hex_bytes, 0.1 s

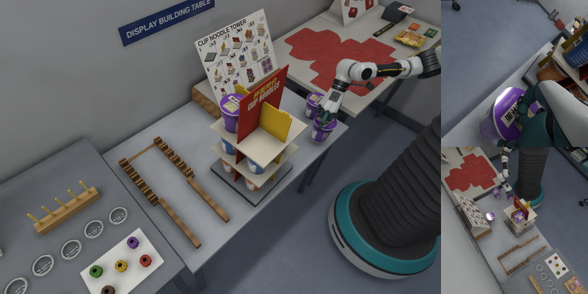R 457 854 778, -1 100 0, -55 0 -84, 45, tips 17 15 125, 19 35 73, 4 114 124, -10 40 66, -21 39 59. Base. Camera 975, 0 80 60, 100 0 0

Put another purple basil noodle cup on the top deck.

7DD87F70A7FD7FD886AF2800800800800800800800800800800800800800800800800800800
